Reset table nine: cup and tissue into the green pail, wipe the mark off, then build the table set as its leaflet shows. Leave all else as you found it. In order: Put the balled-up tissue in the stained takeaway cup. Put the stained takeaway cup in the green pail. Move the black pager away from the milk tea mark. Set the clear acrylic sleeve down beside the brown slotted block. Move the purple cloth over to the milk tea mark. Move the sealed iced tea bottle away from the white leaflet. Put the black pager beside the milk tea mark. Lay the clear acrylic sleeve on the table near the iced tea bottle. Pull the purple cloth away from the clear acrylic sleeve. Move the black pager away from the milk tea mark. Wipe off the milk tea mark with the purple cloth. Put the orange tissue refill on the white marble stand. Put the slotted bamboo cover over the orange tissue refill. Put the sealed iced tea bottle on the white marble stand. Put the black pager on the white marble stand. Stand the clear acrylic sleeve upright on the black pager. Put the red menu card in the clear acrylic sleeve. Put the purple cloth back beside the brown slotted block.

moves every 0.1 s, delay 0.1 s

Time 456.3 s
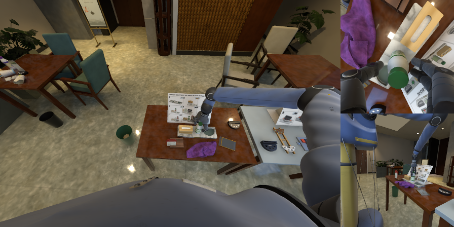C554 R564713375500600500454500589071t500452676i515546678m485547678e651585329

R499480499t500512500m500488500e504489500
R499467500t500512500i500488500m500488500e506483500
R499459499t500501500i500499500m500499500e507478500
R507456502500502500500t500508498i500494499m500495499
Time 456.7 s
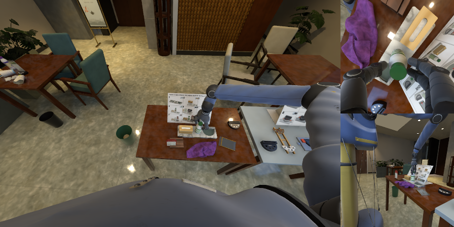C554 R564705375500600500454500589048t500464677i515535678m485535678e653580330

R519459504500504500500t500504500i500495500m500495500
R533471507500505500500i500495500m500496500e521470485
R543484510500506500500m500496501e521471483
R548492512500508500500t500507498i500495499m500495499e522483478
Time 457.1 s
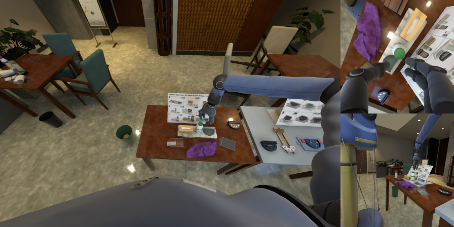C554 R572689377500600501458499591038t500470676i515529678m485531678e660568325

R548495511500508500500t500500501i500500501m500498500e523493474
R549497511501508500500t500499500i500501500e521496474
R548501511501507500500e518499476
R549505511501507500500i500501500e515501479
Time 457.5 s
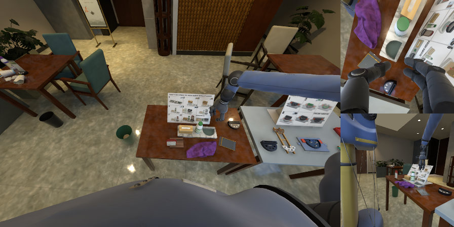C554 R591687382500600501468499595033t500472676i515527678m485528678e669563315

R547510510501508499500e513503481
R546515510501508499500e510507484
R545519510501507500500e508513485
R542523509501506500500
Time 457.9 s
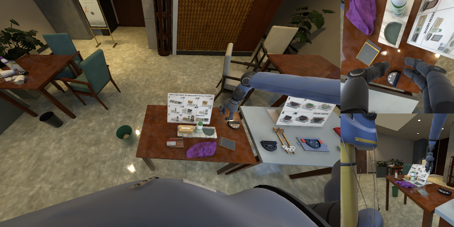C554 R615692388500600502480498598036t500470676i515529678m485528678e675564307

R541525509501506499500
R540527509502507499500
R539529508502506499500
R538530507502506499500
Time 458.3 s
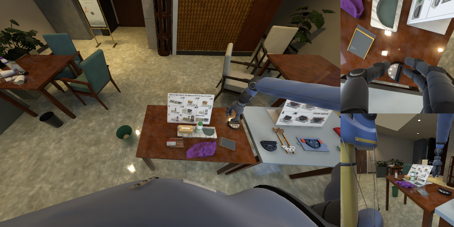C554 R633704392500600502490498599036t500470676i515529678m485528678e676570303

R537530508501506499500e495515503
R535528508501506499500e494514505
R531525507502505500500e494514506
R525520505502504500500
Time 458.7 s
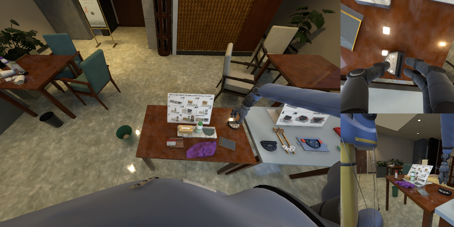C554 R650718397500600503499497600036t500470676i515529678m485528678e675576304

R517513503501503499500
R509507502
hold
hold
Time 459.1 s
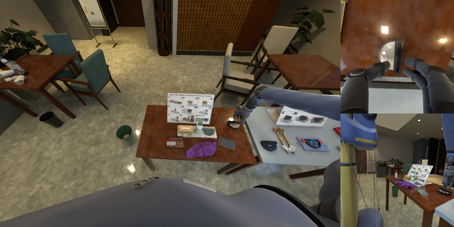C554 R659725399500600504504496600036t500470676i515529678m485528678e673579305

R498506499501500500500
R498514500
R498516500
R498512500
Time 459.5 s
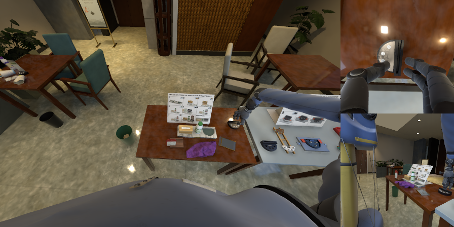C554 R659729399500600504504496600036t500470676i515529678m485528678e672581305

R498506499
hold
hold
hold
